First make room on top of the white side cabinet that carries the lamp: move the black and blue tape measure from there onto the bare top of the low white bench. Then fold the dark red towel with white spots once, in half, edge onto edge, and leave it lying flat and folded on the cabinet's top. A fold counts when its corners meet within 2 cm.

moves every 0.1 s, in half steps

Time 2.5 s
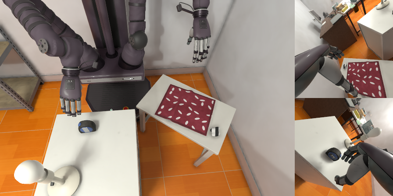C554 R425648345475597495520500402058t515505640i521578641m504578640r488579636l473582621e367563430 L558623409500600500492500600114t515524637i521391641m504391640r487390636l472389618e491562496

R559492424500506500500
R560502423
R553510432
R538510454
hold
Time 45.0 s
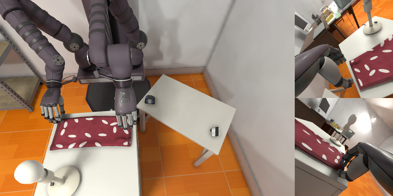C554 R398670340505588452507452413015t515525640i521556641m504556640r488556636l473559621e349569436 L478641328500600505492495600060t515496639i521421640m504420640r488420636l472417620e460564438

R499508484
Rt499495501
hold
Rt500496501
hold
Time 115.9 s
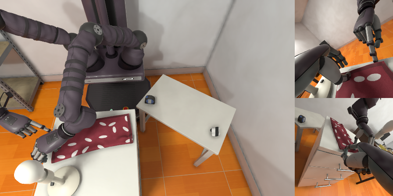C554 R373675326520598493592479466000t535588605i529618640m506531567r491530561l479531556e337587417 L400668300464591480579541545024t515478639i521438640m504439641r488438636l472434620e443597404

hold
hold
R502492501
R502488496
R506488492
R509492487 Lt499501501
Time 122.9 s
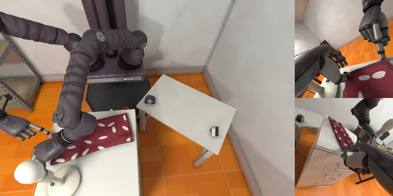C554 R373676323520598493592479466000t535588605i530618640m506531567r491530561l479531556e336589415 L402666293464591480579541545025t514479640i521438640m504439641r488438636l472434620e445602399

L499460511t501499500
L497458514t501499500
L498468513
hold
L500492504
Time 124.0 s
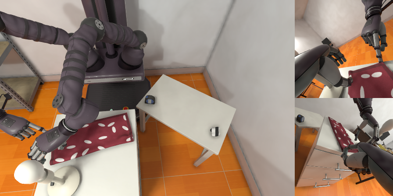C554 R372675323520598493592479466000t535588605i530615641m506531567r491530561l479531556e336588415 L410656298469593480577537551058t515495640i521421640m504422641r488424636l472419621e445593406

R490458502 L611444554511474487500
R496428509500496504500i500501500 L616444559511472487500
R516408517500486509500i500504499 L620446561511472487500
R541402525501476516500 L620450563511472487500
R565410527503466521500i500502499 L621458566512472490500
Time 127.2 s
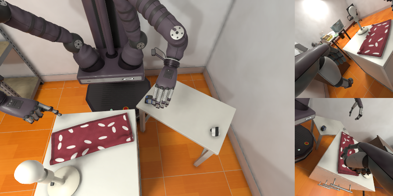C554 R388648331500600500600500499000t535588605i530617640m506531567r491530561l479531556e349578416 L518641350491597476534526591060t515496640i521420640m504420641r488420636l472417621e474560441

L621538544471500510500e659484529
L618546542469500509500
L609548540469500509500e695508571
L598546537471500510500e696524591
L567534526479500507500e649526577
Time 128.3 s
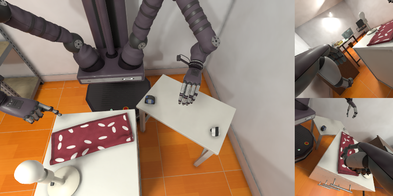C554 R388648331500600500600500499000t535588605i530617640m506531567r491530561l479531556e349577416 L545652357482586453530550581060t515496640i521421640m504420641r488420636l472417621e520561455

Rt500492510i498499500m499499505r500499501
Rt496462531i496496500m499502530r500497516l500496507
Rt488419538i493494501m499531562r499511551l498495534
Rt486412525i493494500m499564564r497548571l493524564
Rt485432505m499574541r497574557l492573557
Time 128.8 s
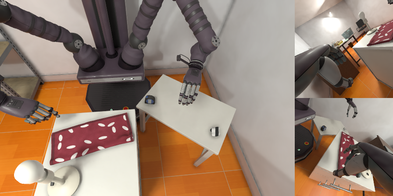C554 R388648331500600500600500499071t523506645i522610641m505573636r490553625l474535609e349577416 L545652357482586453530550581060t515496640i521420640m504420641r488420636l472417621e520561455

Rt491464495m499550513r498562525l495582528
Rt494480494m500523501r499532503l498554500
Rt497488496r500517498l502520493
Rt499492497m500503500r500511499l501507496
Rt500497499
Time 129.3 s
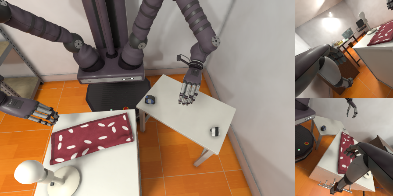C554 R388648331500600500600500499114t515476637i521610640m504609641r488609636l472608620e349577416 L545652357482586453530550581060t515496640i521420640m504420641r488420636l472417621e520561455

Rt500499500
hold
hold
hold
hold
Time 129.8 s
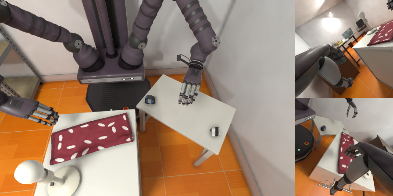C554 R388648331500600500600500499114t515476637i521610640m504609641r488610636l472607620e349577416 L545652357482586453530550581060t515496640i521421640m504420641r488420636l472417621e520561455

hold
hold
hold
hold
hold
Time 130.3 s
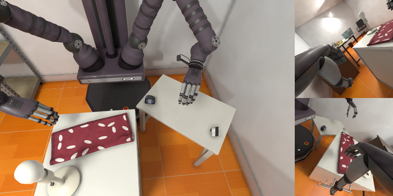C554 R388648331500600500600500499114t515476637i521610640m504609641r488610636l472607620e349577416 L545652357482586453530550581060t515496640i521420640m504420641r488420636l472417621e520561455

done
